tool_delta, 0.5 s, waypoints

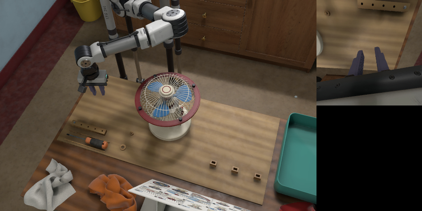R -346 1129 846, 1 100 1, -100 1 6, 26. Base. Camera 1297, -7 83 56, 100 8 0

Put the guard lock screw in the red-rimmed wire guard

R563633596500501535500 B500500500
